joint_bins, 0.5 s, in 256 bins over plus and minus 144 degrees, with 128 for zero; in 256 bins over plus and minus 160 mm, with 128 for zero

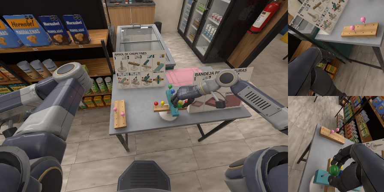R joints 70 77 -88 103 109 -68 -53, 411 -189 1046, 1 6 -100, 17 98 6, 23, tips 15 28 124, 24 66 125, 6 66 125, -10 40 63, -21 40 57. L joints 10 86 98 101 -63 -113 -142, 335 437 1021, -1 0 -100, -84 55 1, 96, tips 15 12 123, 21 -106 124, 4 -106 125, -13 -107 122, -28 -104 102. Torso joints 664. Base. Head 0 52. Camera 109 0 1518, 61 0 -79, 0 -100 0

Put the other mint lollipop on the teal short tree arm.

128 127 128 128 127 128 128 21 128 128 128 128 128 128 128 128 128 128 128 128 128 128 128 128 128 128 128 128 128 128 255 128 128 128 128 128 128 128 128 128 128 128 128 128 128 128 128 128 128 128 128 128
